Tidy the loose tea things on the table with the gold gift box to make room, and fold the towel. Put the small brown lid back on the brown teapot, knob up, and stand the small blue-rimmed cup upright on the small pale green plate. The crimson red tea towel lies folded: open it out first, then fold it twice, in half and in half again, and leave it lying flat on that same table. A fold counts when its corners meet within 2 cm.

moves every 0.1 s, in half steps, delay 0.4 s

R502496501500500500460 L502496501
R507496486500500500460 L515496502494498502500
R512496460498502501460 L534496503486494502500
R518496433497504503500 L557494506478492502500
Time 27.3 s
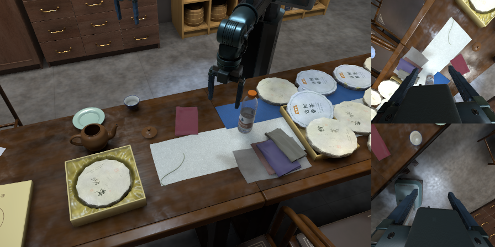C547 R438669565500600500411500546080e459606580 L531669434500600500412500547080e543606455

R523496415497504503460 L571490504471490501500
R527496406497504503466 L578486504468488504500
R526496402494504502500 L580482504466488505500
R524496405494504502500 L580478506468488504500
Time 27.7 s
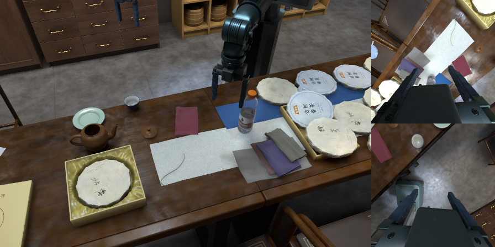C547 R440669560500600500411500547072e459606577 L535669434499600494410502544080e546606458

R524496405494504502500 L580474506468488504500
R526496404497504503500 L580468506467488507500
R526496404497504503500 L580464504467488507500
R526496404494504502500 L580462506467488507500
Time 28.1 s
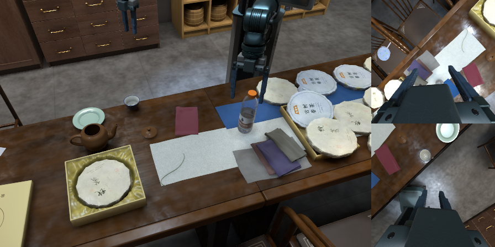C547 R445669540498600497413499549031e463606562 L551667434498596472407508536080e561606473

R524496405494506502500 L578458504467490509500
R524496405494506502500 L580454506467490509500
R524496405494504502500 L580452506467490509500
R524496405496504501500 L580448506467490509500
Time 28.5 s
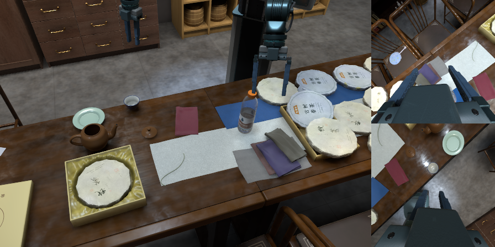C547 R450669519496600495415499552031e467606545 L568661435497587450404511525080e577606488

R524496405496504501500 L578444504468492511500
R524496405495504503500 L578442504468492511500
R525496407495504503500 L580440506468492511500
R523496413496504501500 L574442505470492510500
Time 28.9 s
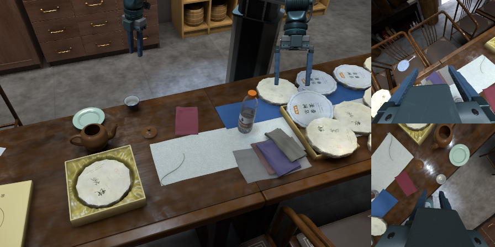C547 R455669499494600492416499555031e471606528 L584652435496572431402509515080e592606501

R520496426496502501500 L562448506473494509500
R512496453496502501500 L540464504483496507500
R508496481 L519480503
hold
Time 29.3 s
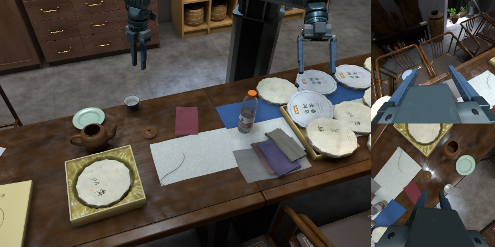C547 R460669478492599490418499558031e475606510 L601641436495554416400503509080e606606512

hold
L499496502500500500500
hold
hold
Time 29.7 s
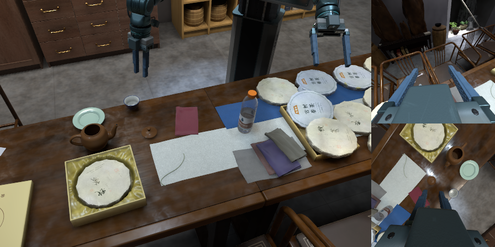C547 R462668470491599489419500559031e477606500 L608635436494546411400500506080e613606516

L499496504
hold
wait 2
R500500500 L501498502
R500506500e499508498 L501506502e500508500
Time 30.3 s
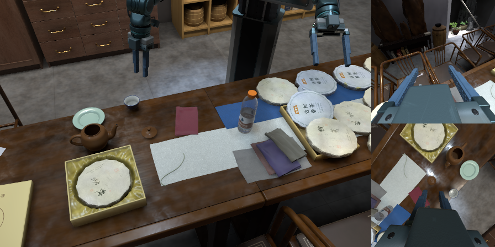C547 R462668470491599488419500559031e477606500 L607635436494545411400500506080e613606517

R500516500e499520498 L501516504e500520500
R501528502e499532498 L501526504e500532500
R501536502e499538498 L501536502e500538500
R501546502e499544498 L501544502e499544498
R501554502e497546497 L501552502e499546496
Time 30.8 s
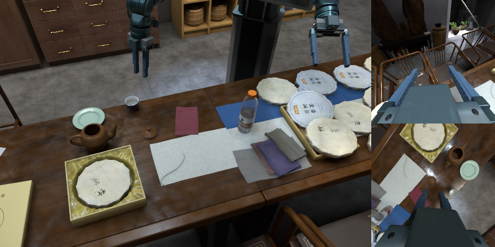C547 R462670470491599488419500559031e477607500 L607636436494545411400500506080e613607517

R501556502e497546497 L501554502e499546496
R501554502e497546497 L501550502e499546496
R501556502e499546498 L501550502e499546498
R501556504e499546498 L501548504e500546500
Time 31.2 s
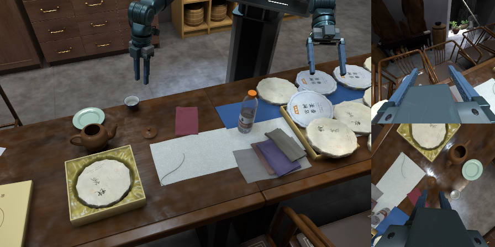C547 R462678470492599488419500559031e477614500 L607645436494546411400500506080e613614517

R501554502e499546498 L501548502e500546500
R501554502e499546498 L501546502e500546500
R501554502e499546498 L501546502e500546500
R501556502e498546499 L501550502e499546498
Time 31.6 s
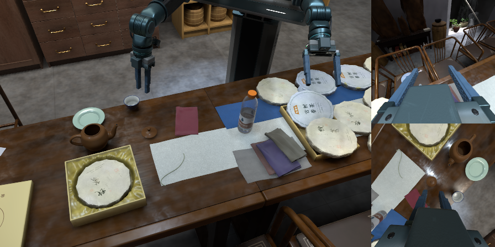C547 R462688470492599489419500559031e477624500 L607655436494547412400500506080e613624516

R501556502e498546499 L501548502e499546498
R501554502e498546499 L501546502e500546500
R501554502e500546500 L499544504e498546501
R501554502e499546498 L501548504e500546500
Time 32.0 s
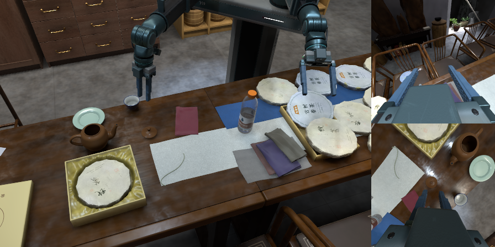C547 R462698470492599489419500559031e477635500 L607665436494547412400500506080e613635516

R501554502e499546498 L501548502e499546498
R501556502e498546499 L501548502e499546498
R499554502e498546499 L501548502e499546498
R499554502e498546499 L501546502e499546498
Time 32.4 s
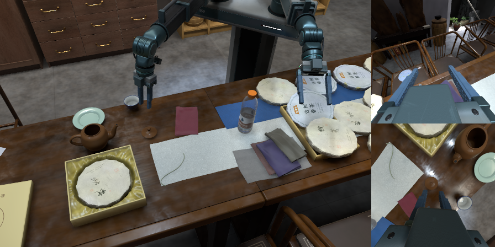C547 R462708470492599489419500559031e477645500 L607675436494547412400500506080e613645516

R501552502e499546498 L501546502e500546500
R501548502e502546499 L501540502e499546502
R501538502e502542501 L501530502e499542502
R501524502e500526500 L501518502e499526502
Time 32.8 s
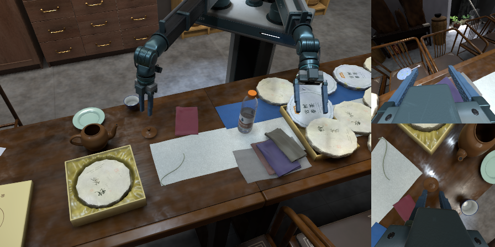C547 R462718470492599489419500559031e477655500 L607685436494547412400500506080e613655516

Re500512500 L501506502e500512500
L501498502500500500500
hold
hold
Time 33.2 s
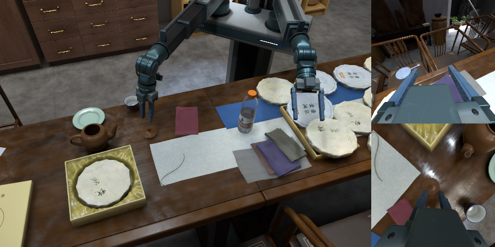C547 R462727470492599488419500559031e477664500 L607694436494545411400500506080e613664517

R505498495
R507498488
hold
hold
R501496502
